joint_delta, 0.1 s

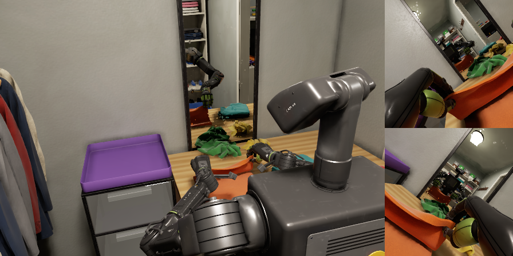R joints 50 31 -60 81 -8 -29 67, 696 -128 907, 64 16 -75, 72 18 66, 2, tips 16 41 122, 21 59 125, 4 57 124, -13 54 121, -28 56 109. L joints 43 25 -52 89 -17 -44 65, 670 101 908, 66 -7 -74, -74 8 -67, 1, tips 15 -41 124, 21 -57 126, 4 -56 125, -13 -50 122, -27 -52 109. Torso joints 404. Base. Camera -396 346 1580, 90 -17 -40, -22 -97 -6

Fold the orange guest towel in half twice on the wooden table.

R456506524529448499522498t501510496i499493498m500498499r500500500l500500500 L466504506524458500518499t502485494i499510496m500504498l500500500
